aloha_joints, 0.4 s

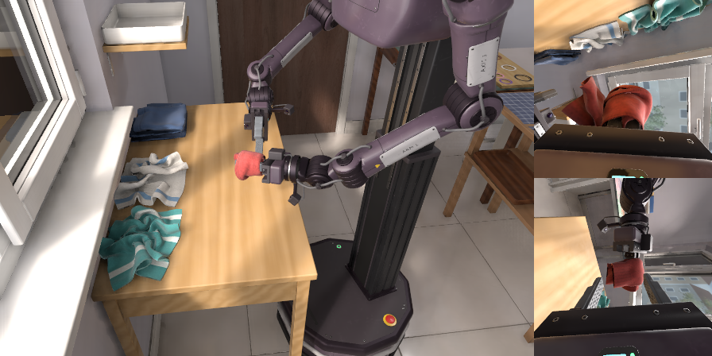R joints -23 30 -12 88 -51 27 -99, 322 -89 954, 38 91 -17, 7 16 99, 68. L joints -26 0 -15 85 -25 21 146, 394 -26 958, 79 -60 -7, 60 75 28, 4. Torso joints 943. Base. Camera 633 753 1577, -29 -72 -64, -93 37 0
[-0.459, 0.002, -0.261, 1.483, -0.432, 0.371, 2.541, 0.03, -0.394, 0.515, -0.203, 1.533, -0.897, 0.477, -1.732, 0.62, 0.943, 0.000, 0.000, 0.000]

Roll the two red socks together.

[-0.501, -0.012, -0.251, 1.582, -0.433, 0.307, 2.568, 0.00, -0.383, 0.504, -0.211, 1.488, -0.910, 0.593, -1.771, 0.67, 0.943, 0.000, 0.000, 0.000]
